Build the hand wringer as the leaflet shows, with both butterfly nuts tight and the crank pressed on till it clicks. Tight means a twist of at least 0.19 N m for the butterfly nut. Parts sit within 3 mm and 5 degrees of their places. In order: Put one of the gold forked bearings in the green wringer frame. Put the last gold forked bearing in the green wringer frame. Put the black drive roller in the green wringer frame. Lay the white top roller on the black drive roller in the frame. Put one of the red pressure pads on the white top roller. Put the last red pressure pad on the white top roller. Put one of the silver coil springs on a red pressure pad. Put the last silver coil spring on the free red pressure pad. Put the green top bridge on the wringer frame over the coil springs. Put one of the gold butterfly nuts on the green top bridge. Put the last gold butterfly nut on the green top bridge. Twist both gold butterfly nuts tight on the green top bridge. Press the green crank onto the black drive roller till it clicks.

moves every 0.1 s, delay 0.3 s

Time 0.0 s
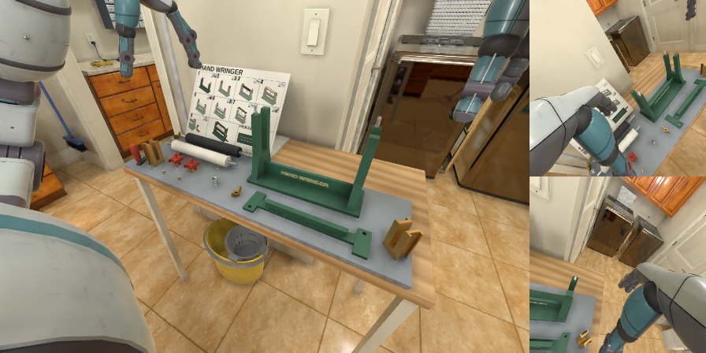C537 R575521324500600500574500567119t521487652i530630654m506630655e627517231 L450520374500600500426500433119t521514652i530370654m506370654e371560341 E547537

hold
R500498500 L500498500
R499493500e499493499 L500493500e502495502
R499486499e498487499 L499486499e503490502
R499479499e497481498 L499480499e503484502
R500475499e496478498 L499476499e502479502
R500471500e496477499 L500472499e501474503
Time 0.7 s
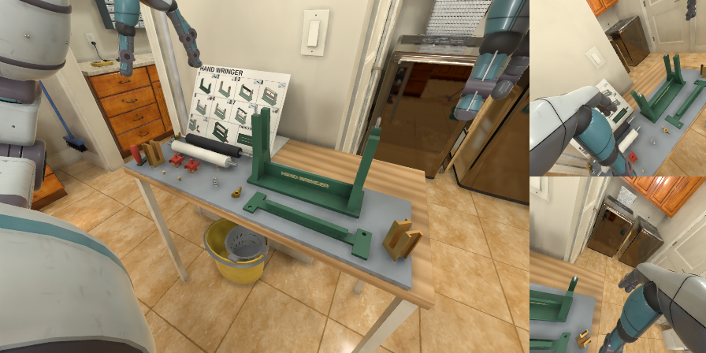C537 R575521324500600500574500567119t521487652i530630654m506630655e627517231 L450519374500600500426500433119t521514652i530370654m506370654e372560342 E547537

R500475500e496480500 L500475500e501477502
R500478500e497481499 L500478500e500479501
R500482500501500499500e498483498 L500482501501500499500e500483499
R500481500e498483498 L500481500e500482499
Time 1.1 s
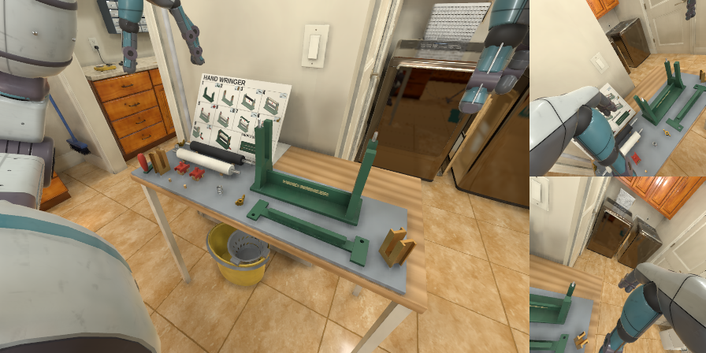C537 R576519325500600500574500567119t521487652i530630654m506630654e627517233 L452518376500600500426500433119t521514652i530370654m506370654e375560344 E547537

R500478500e497480499 L500478500e501479500
R500477500e497479499 L500477500e501477501
R500478500e497480499 L500478500e500477500
R500480500e497481499 L500480500e500479500
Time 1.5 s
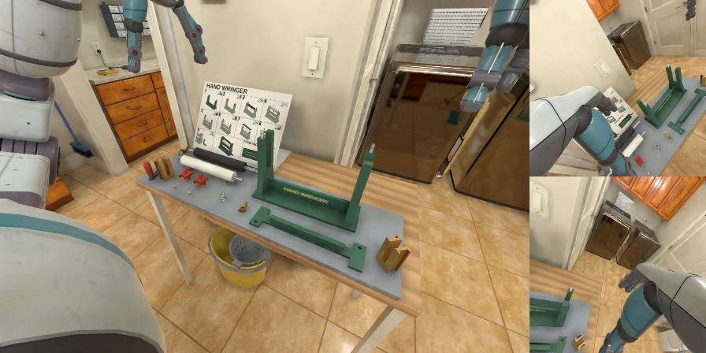C537 R578519326501600501574499567119t521487652i530630654m506630654e628519233 L453518377500600501426501433119t521514652i530370654m506370654e376561346 E547537

R500480500e497482499 L500481500e500481500
R500483500e498485499 L500482500500500500500e501482500
R500481500e497483499 L501481500e500480500
R501483500e497484499 L501482500e500482500
